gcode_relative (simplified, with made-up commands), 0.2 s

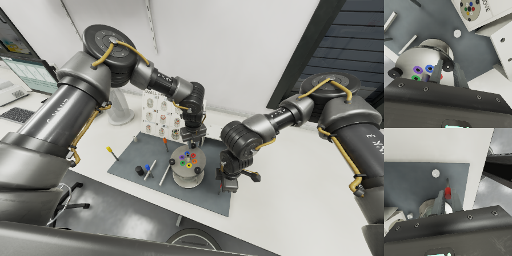R 346 -102 138, 0 0 -100, -100 -3 0, 15. L 512 42 171, -1 0 -100, 44 -90 0, 26. Base. Camera 130 8 688, 69 7 -72, 10 -99 0

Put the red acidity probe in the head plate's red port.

T1 G91 G1 X0.3 Y0.2 Z6.8 A0.0 B0.0 C0.0 S0.0
T2 G91 G1 X-0.2 Y-0.9 Z-0.2 A0.1 B-0.2 C-23.3 S0.3
